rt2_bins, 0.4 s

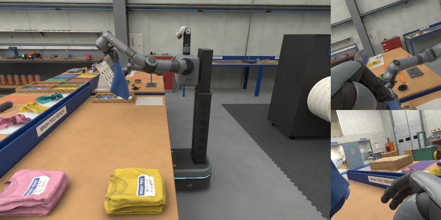R 629 -59 212, -22 80 -56, 87 42 26, 52, tips 17 13 124, 27 81 125, 6 81 125, -16 81 121. L 604 146 419, -33 -36 -87, -12 93 -34, 0, tips 14 -50 120, 24 -53 124, 6 -55 125, -13 -49 121. Base. Camera 299 1761 606, -4 -94 -35, -100 4 1

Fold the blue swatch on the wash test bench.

0 128 128 128 128 128 128 117 128 128 128 128 128 128 128 128 128 128 128 128 128 128 128 128 128 128 255 128 128 128 128 128 128 128 128 128 128 128 128 128 128 128
